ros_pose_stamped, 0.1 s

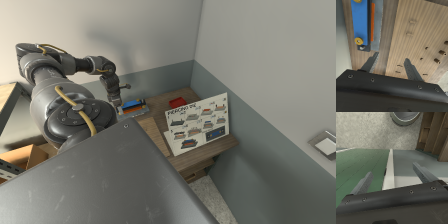R 512 -342 438, 0 0 -100, 0 100 0, 110. L 227 705 196, 1 0 -100, -30 -95 0, 70. Base. Head 52 48. Camera 99 62 802, 42 53 -74, 78 -62 0
right_pose: {position: {x: 0.5117, y: -0.3418, z: 0.4384}, orientation: {x: 0.000, y: -1.000, z: 0.000, w: 0.001}}
right_gripper: {position: 0.1100}
left_pose: {position: {x: 0.2269, y: 0.7046, z: 0.1956}, orientation: {x: 0.989, y: -0.150, z: 0.004, w: 0.000}}
left_gripper: {position: 0.0698}
base: {forward: 0.0000, left: 0.0000, turn_left: 0.000}
head: {pan: 0.901, tilt: 0.834}

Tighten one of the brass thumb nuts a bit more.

right_pose: {position: {x: 0.5120, y: -0.3413, z: 0.4384}, orientation: {x: 0.000, y: -1.000, z: 0.000, w: 0.001}}
left_pose: {position: {x: 0.2195, y: 0.6840, z: 0.2044}, orientation: {x: 0.989, y: -0.149, z: 0.005, w: 0.006}}
